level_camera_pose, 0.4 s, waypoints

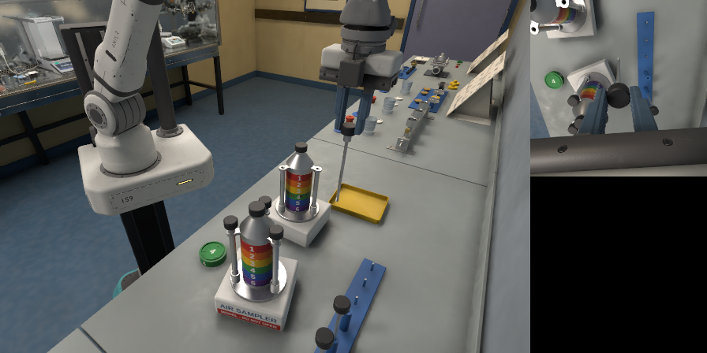R 144 216 481, 0 100 1, 83 1 -55, 25. Base. Camera 613, 0 56 83, 100 0 0
R536554370500600501583501445025 B500500500

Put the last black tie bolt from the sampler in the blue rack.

R538569349500600501528501404020
